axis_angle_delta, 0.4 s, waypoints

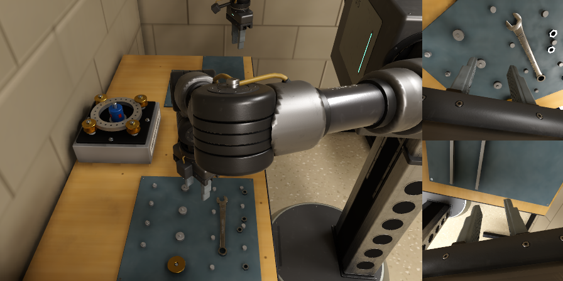R 410 -383 160, 0 1 -100, 50 -87 0, 36. L 482 239 86, 0 0 -100, -75 66 0, 49. Base. Camera 399 752 727, 7 -73 -68, -100 -10 0

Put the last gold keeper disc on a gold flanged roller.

right position: 0.0 0.0 0.0
left position: 2.9 16.0 -1.7; rotation: 0.79 -0.22 0.57 0.1
